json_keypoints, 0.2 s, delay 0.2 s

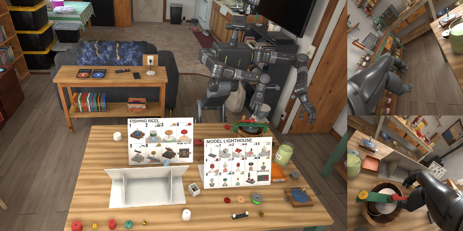R 520 40 293, 4 -7 -100, 88 -46 7, 43, tips 15 18 124, 23 76 125, 6 76 125, -10 40 66, -21 39 60. L 521 447 204, 13 5 -99, -94 -30 -14, 41, tips 15 -19 125, 23 -75 126, 6 -75 126, -10 -40 66, -22 -39 60. Base. Camera 1709 -743 1161, -80 15 -58, 14 99 6
{"right": {"points": [515.4, 48.7, 412.4, 492.4, 54.8, 290.7, 548.2, 25.7, 295.0], "thumb": [15.3, 17.7, 124.2], "index": [23.3, 75.8, 125.2], "middle": [6.4, 75.7, 124.9], "ring": [-9.8, 39.8, 66.1], "little": [-21.4, 39.5, 59.6]}, "left": {"points": [505.2, 441.3, 322.8, 492.6, 437.5, 199.6, 550.2, 456.0, 208.3], "thumb": [15.2, -18.7, 124.6], "index": [23.3, -74.7, 125.7], "middle": [5.9, -74.9, 125.5], "ring": [-9.7, -40.1, 65.7], "little": [-21.7, -38.7, 59.7]}, "base": [0.0, 0.0, 0.000]}

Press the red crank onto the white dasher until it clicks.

{"right": {"points": [509.9, 39.2, 417.8, 487.0, 45.4, 296.1, 542.7, 16.2, 300.4], "thumb": [15.4, 17.8, 124.2], "index": [23.3, 76.0, 125.2], "middle": [6.4, 75.8, 124.8], "ring": [-9.9, 40.0, 65.3], "little": [-21.2, 39.5, 59.7]}, "left": {"points": [505.1, 441.5, 322.8, 492.5, 437.6, 199.7, 550.1, 456.1, 208.4], "thumb": [15.0, -18.8, 124.6], "index": [23.3, -75.2, 125.6], "middle": [5.7, -74.6, 125.7], "little": [-21.5, -38.6, 59.7]}}
